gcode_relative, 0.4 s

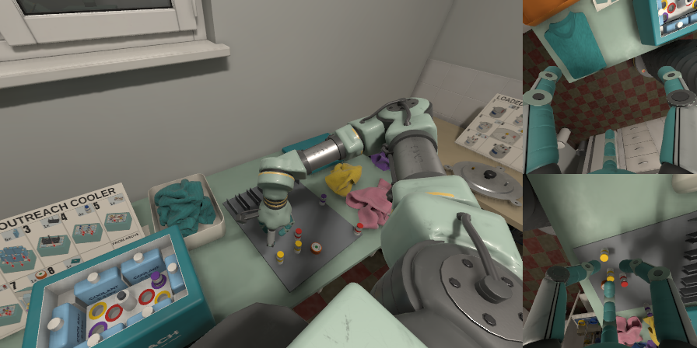R 365 -312 162, 1 -2 -100, 65 -76 2, 33, tips 0 -24 146, 21 12 146, -22 12 146. L 411 465 542, 0 0 -100, 0 -100 0, 142, tips 0 82 147, 71 -41 147, -71 -41 147. Base. Head -38 41. Camera 91 -52 730, 59 -46 -66, -62 -79 0

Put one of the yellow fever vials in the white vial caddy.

T1 G91 G1 X-18.5 Y-63.8 Z-34.6 A0.9 B0.9 C-11.1 S32.8
T2 G91 G1 X-0.1 Y-0.7 Z0.2
